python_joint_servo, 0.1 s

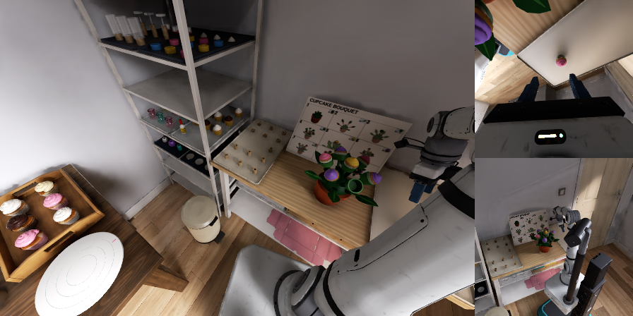R joints 27 15 104 -23 67 117, 437 -279 198, -24 -28 -93, 73 -68 2, 62. Torso joints 391. Base. Camera -2 177 641, 64 23 -74, 34 -94 0
arm.servo_j([0.465, 0.269, 1.822, -0.402, 1.178, 2.043])
arm.gripper.move(0.062)
torso.move(0.391)
base.move(0.000, 0.000, 0.000)

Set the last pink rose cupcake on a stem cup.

arm.servo_j([0.551, 0.350, 1.847, -0.399, 1.059, 2.009])
